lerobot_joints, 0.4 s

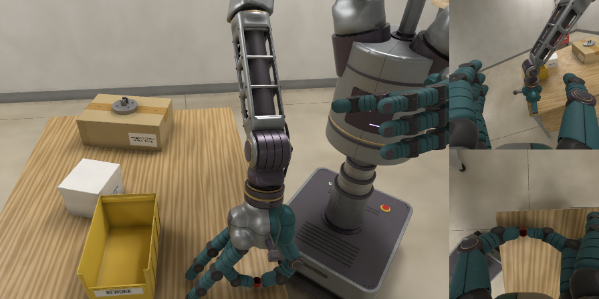R joints 9 75 23 75 113 -35 -83, 854 2 18, 22 15 -96, 68 -73 4, 16, tips 0 -26 207, 37 155 215, 0 19 210, -37 154 214. L joints 11 28 -12 134 -74 -64 75, 674 91 439, 65 -74 -18, -74 -56 -36, 202, tips 0 120 232, 37 -117 234, 0 -117 234, -37 -117 234. Torso joints 206. Camera 1273 207 767, -64 -47 -60, -60 80 2
{"right_j1.pos": 8.8, "right_j2.pos": 75.2, "right_j3.pos": 23.2, "right_j4.pos": 74.6, "right_j5.pos": 113.2, "right_j6.pos": -35.2, "right_j7.pos": -83.3, "right_grip.pos": 8, "right_thumb_x.pos": 0.0, "right_thumb_y.pos": -25.8, "right_thumb_z.pos": 207.5, "right_index_x.pos": 36.8, "right_index_y.pos": 154.6, "right_index_z.pos": 214.9, "right_middle_x.pos": 0.0, "right_middle_y.pos": 18.6, "right_middle_z.pos": 209.9, "right_ring_x.pos": -36.8, "right_ring_y.pos": 154.4, "right_ring_z.pos": 214.3, "left_j1.pos": 10.8, "left_j2.pos": 28.5, "left_j3.pos": -11.8, "left_j4.pos": 133.6, "left_j5.pos": -74.0, "left_j6.pos": -64.0, "left_j7.pos": 75.0, "left_grip.pos": 100, "left_thumb_x.pos": 0.0, "left_thumb_y.pos": 119.6, "left_thumb_z.pos": 231.8, "left_index_x.pos": 36.8, "left_index_y.pos": -116.9, "left_index_z.pos": 234.5, "left_middle_x.pos": 0.0, "left_middle_y.pos": -116.9, "left_middle_z.pos": 234.5, "left_ring_x.pos": -36.8, "left_ring_y.pos": -116.9, "left_ring_z.pos": 234.5, "t1.pos": 205.7}

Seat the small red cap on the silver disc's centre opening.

{"right_j1.pos": 9.1, "right_j2.pos": 66.9, "right_j3.pos": 22.4, "right_j4.pos": 81.5, "right_j5.pos": 115.7, "right_j6.pos": -36.0, "right_j7.pos": -78.1, "right_grip.pos": 1, "right_thumb_x.pos": 0.0, "right_thumb_y.pos": -22.9, "right_thumb_z.pos": 206.8, "right_index_x.pos": 36.9, "right_index_y.pos": 138.5, "right_index_z.pos": 225.4, "right_middle_x.pos": 0.0, "right_middle_y.pos": 14.9, "right_middle_z.pos": 208.4, "right_ring_x.pos": -36.9, "right_ring_y.pos": 137.0, "right_ring_z.pos": 226.0, "left_j1.pos": 10.8, "left_j2.pos": 28.4, "left_j3.pos": -11.8, "left_j4.pos": 133.6, "left_j5.pos": -73.9, "left_j6.pos": -64.0, "left_j7.pos": 75.1, "left_grip.pos": 100, "left_thumb_x.pos": 0.0, "left_thumb_y.pos": 119.6, "left_thumb_z.pos": 231.8, "left_index_x.pos": 36.8, "left_index_y.pos": -116.9, "left_index_z.pos": 234.5, "left_middle_x.pos": 0.0, "left_middle_y.pos": -116.9, "left_middle_z.pos": 234.5, "left_ring_x.pos": -36.8, "left_ring_y.pos": -116.9, "left_ring_z.pos": 234.5, "t1.pos": 205.0}
